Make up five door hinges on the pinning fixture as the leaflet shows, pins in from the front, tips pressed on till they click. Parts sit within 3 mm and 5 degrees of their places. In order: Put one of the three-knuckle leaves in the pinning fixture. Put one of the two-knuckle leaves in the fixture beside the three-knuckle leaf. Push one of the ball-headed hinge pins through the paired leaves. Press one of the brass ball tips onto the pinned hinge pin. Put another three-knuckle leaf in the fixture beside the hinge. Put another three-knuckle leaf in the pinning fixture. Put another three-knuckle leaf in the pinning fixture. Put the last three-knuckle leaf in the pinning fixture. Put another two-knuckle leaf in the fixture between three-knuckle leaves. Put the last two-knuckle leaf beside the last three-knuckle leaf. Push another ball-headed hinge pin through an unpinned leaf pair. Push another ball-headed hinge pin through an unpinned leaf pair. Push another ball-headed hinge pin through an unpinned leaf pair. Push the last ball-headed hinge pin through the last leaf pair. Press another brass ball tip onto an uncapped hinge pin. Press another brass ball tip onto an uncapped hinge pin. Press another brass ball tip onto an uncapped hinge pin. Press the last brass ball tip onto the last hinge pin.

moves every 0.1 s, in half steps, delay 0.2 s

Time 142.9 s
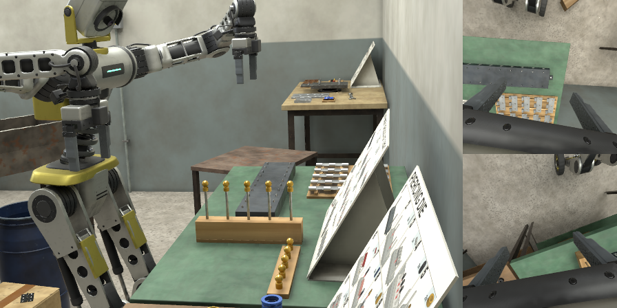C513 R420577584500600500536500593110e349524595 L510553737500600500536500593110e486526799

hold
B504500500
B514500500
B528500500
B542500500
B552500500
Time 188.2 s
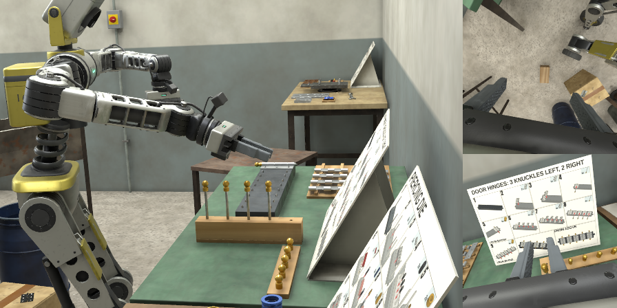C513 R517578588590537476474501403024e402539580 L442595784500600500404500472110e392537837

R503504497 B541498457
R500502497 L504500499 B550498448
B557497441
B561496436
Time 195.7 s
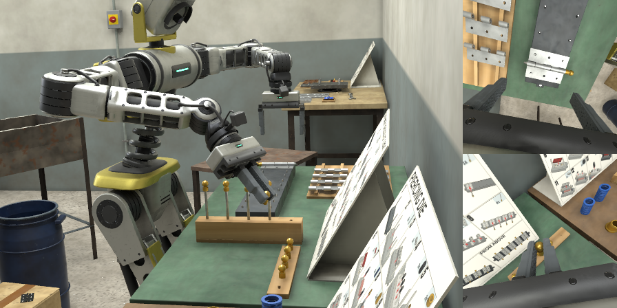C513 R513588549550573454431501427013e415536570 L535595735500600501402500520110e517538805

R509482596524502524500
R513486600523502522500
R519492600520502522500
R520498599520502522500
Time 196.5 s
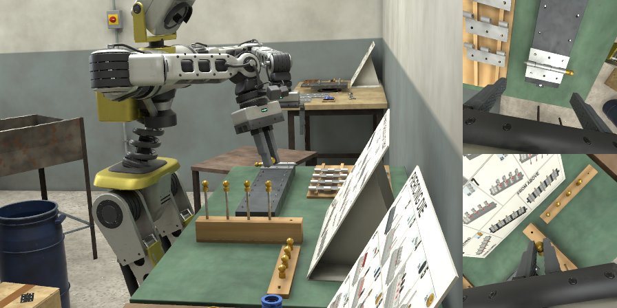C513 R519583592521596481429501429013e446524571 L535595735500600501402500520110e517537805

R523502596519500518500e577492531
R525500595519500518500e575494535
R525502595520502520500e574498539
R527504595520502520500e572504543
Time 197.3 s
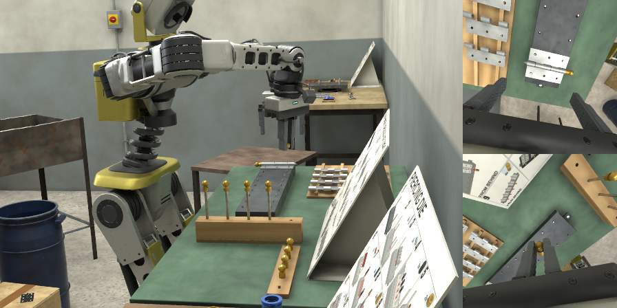C513 R533584636490599512428500431013e480523589 L535595735500600501402500520110e517537805

R546512573516500515500e557528565
R540508562516500513500e547524561
R530506549513502510500
R521504535507502507500
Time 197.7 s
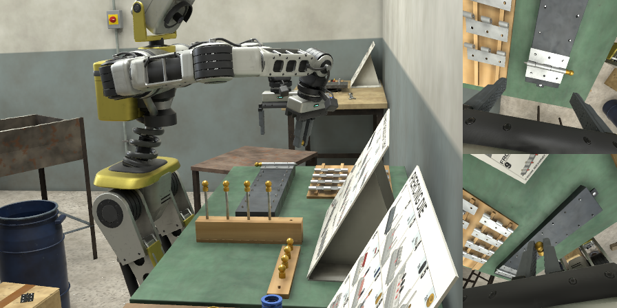C513 R543586653477594524427500431013e493529603 L535595735500600501402500520110e517537805

R511502517503500503500
hold
hold
hold
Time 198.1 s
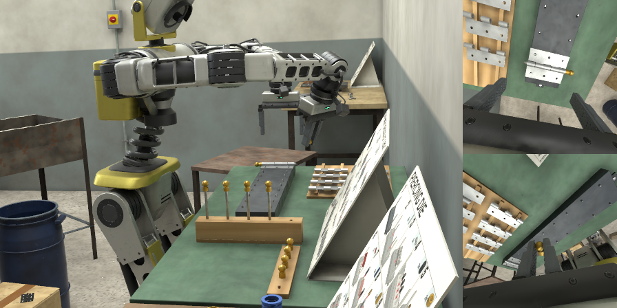C513 R546587658474593527427500432013e496531609 L535595736500600501402500520110e517537805

B499500501
R500500500 B499500507
B500500518
B500500532
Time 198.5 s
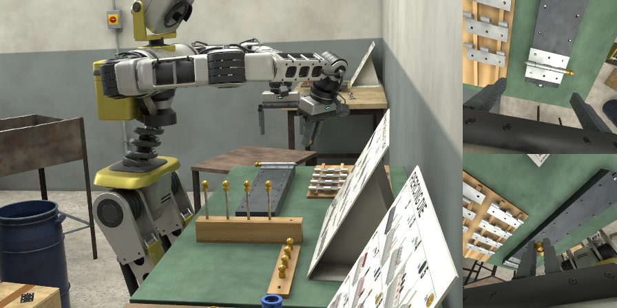C513 R546587658474593527427500431013e497531609 L535595736500600501402500519110e516537806

B500500544
R500500503 L499500501 B500500554
L499500501 B500500563
B500500569
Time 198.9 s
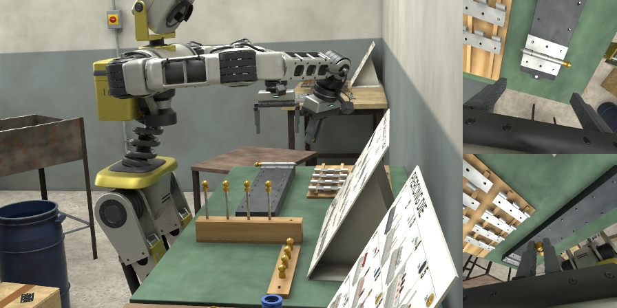C513 R550587670472593524435500424013e508531617 L530595746500600500400500509110e502537815

L499500501 B500500572
L499500501 B500500574
B500500573
B500500569
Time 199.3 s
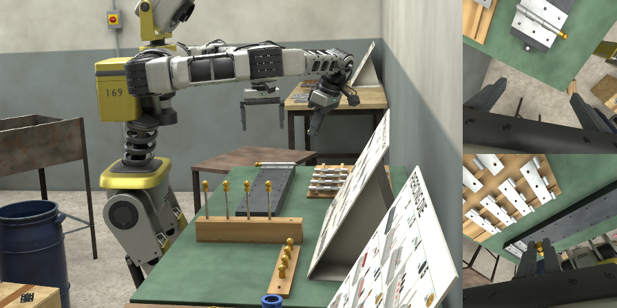C513 R553587694467593517453500412013e524531635 L518595765500600500401500487110e474537826

B500500563
B500500556
B500500546
L501500499 B500500534
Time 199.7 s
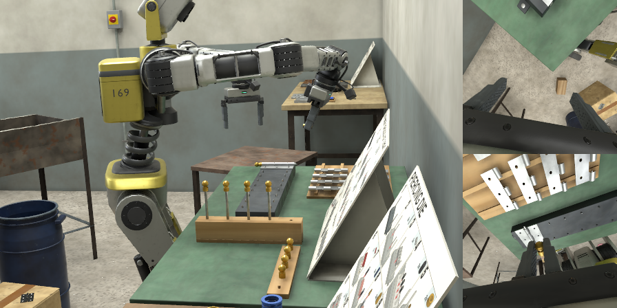C513 R552587718464593510472500404013e535531653 L503595780500600500406500467110e449537830

B500500521
R501500499501500501500
R500500497 L501500499
R500500497
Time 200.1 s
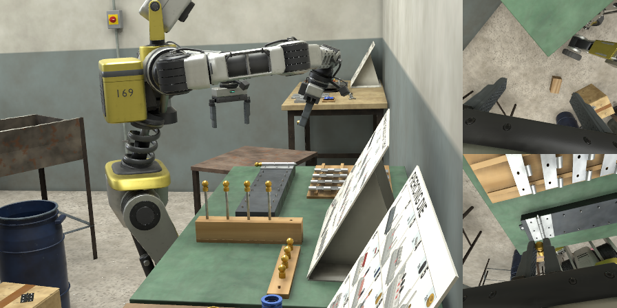C513 R550587729463593507481500402013e538531660 L495595785500600500409500459110e440537831

hold
hold
R500510500 L504506482500508500489
R501522499 L510512462500514500471
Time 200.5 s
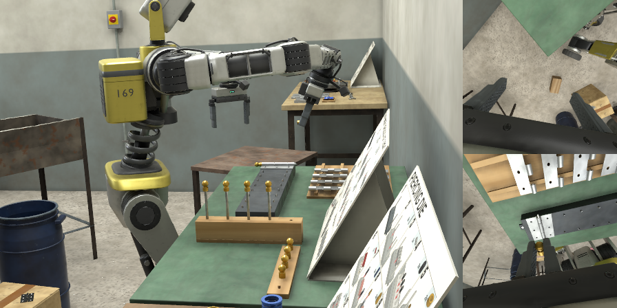C513 R550587728463593508481500402013e538531659 L496595785499600500409500459110e440537831

R501532499 L512518448500520500500
R503538500 L514524438500526500479
R503542500 L514528432500528500500
R503544500 L515528431499530499480
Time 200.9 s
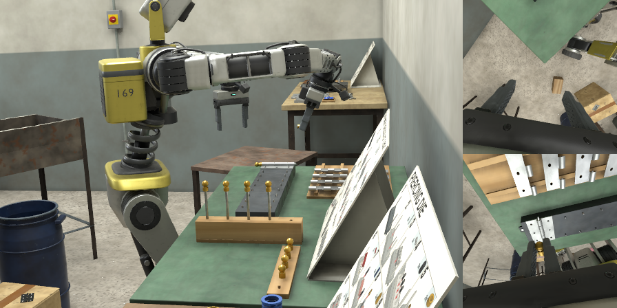C513 R550592728463592507481500402013e538535660 L498598776499600500405499470067e452539829

R504544499 L517528429499530499500
R503544497 L517528429500530500480e580514467
R501544499e499516504 L518528428500530500500e579512460
R501544499 L521526428499530499480
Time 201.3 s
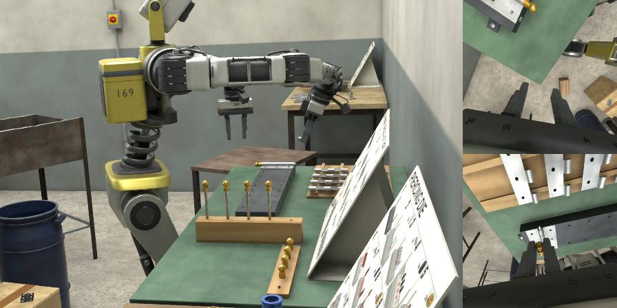C513 R551602728463592507481500402013e538541660 L501604761500600500400500493026e470542823

R501544499 L518528428499528499500
R500544497499502499500 L518532431500524500500
R499540499 L521538445500516500500
R497534500 L522544460
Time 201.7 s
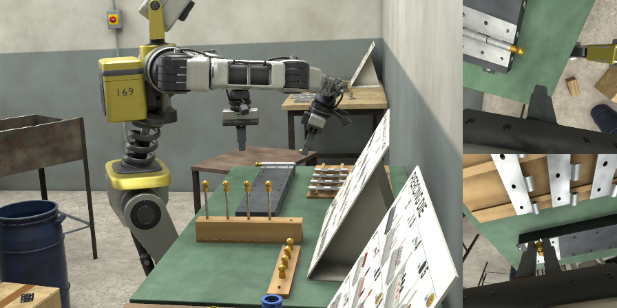C513 R551612727463593507481500402013e537545662 L505611745500600500401500515000e486547811

R497526503 L517540474497502500500
R497518503 L511528483
R499510501 L506516491
hold
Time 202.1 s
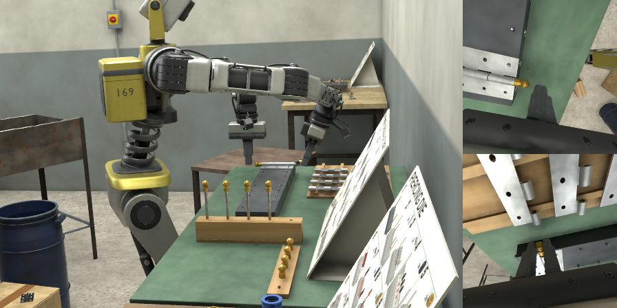C513 R550619727463593507480500402013e537549663 L509620736499600500402499520000e491552805

L500500500
hold
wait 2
R497498503 L503500500
R494498503 L504500499
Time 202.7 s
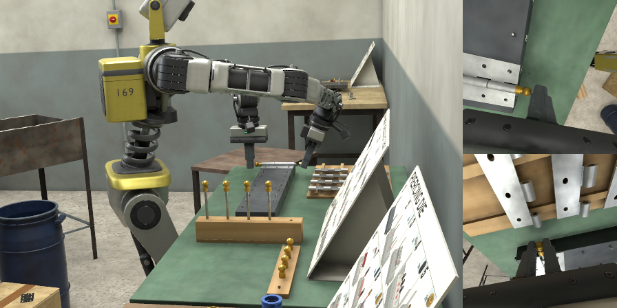C513 R550620728463593507480500402013e537549663 L510621736500600500402500520000e491553804

L504498499
R497500500 L504498499
R497500500
R497500500 L503500500
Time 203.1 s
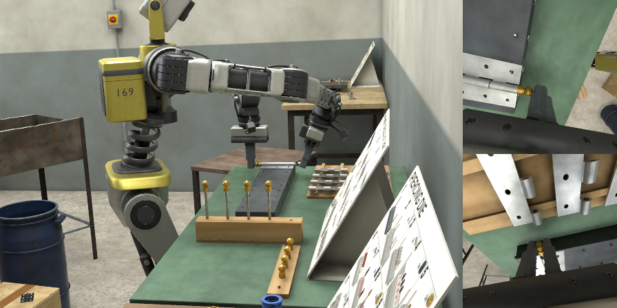C513 R549619728463593507480500402013e537549663 L510620735500600500402500520000e491553804

L503502500
hold
R499500501 L504500499
R500500500 L500500500
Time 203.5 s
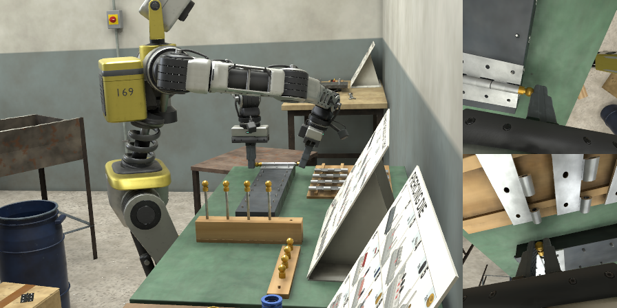C513 R549619728463593507480500402013e537549663 L511621735499600500402499520000e491553804

hold
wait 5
R497502500
R496500501
hold
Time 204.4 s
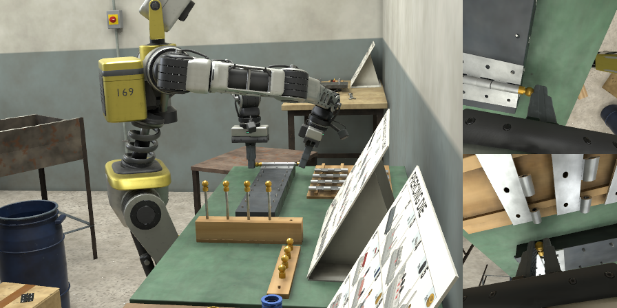C513 R549620728463593507480500402013e537549662 L511621735500600500402500520000e491553804

R497498500
R496500501
R496500501
hold
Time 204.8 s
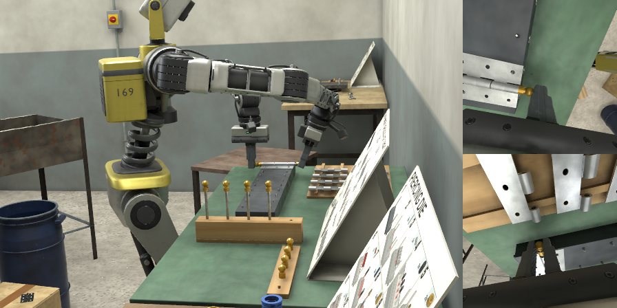C513 R548619728463593507480500402013e537549662 L511621735500600500402500520000e491553804

R497500500
R496500499
R494500500
hold
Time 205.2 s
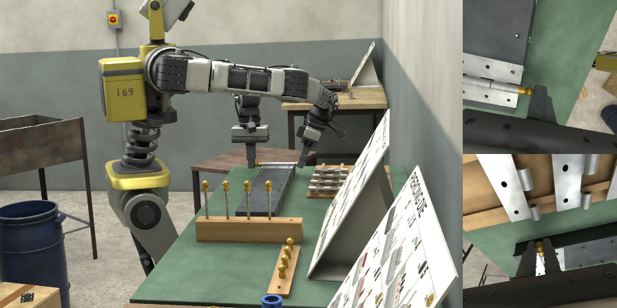C513 R547619728463593507480500402013e537549662 L511621735500600500402500520000e491553804

R496498501
hold
R496500501
R497500503
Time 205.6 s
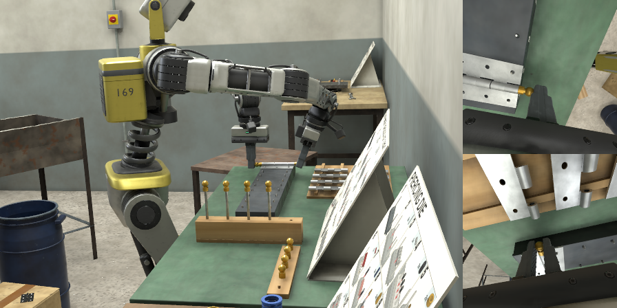C513 R547619728464593507480500402013e537549661 L510621735500600500402500520000e491553804

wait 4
R499500501
R500500500
R501500501
R503500500
hold
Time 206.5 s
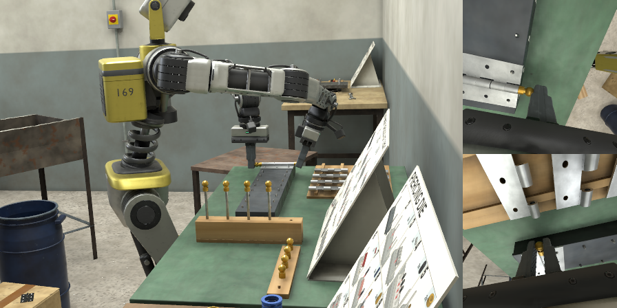C513 R547619728463593507480500402013e537549662 L511621736500600500402500520000e491553804

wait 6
R506500500
hold
R507500499
hold
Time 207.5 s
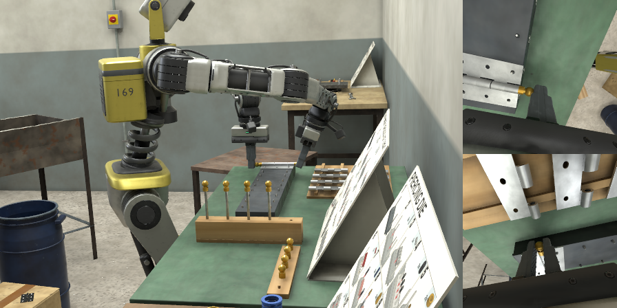C513 R547620728463593507480500402013e537549662 L511621735500600500402500520000e491553804

hold
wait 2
R503500500501500499515 L497500500
R501500499501500499511 L496500501
R497500500
